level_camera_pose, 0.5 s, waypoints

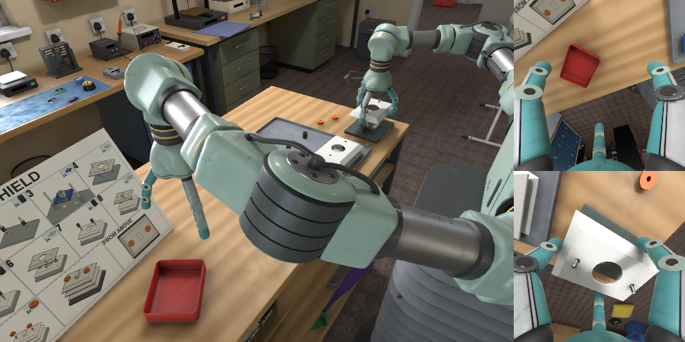R 363 576 1023, 0 100 0, 64 0 77, 116, tips 0 -66 147, 58 32 147, -58 32 147. L -150 435 455, 0 100 0, 54 0 84, 142, tips 0 82 147, 71 -41 147, -71 -41 147. Base. Camera 655, -3 62 78, 100 5 0
R591644506500600500564500577116t500500500i500500500m500500500 L463609364500600500554500584142t500500500i500500500m500500500 B500500500

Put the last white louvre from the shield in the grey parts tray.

R576630502500600499564501576101t500503501i493498501m508498501
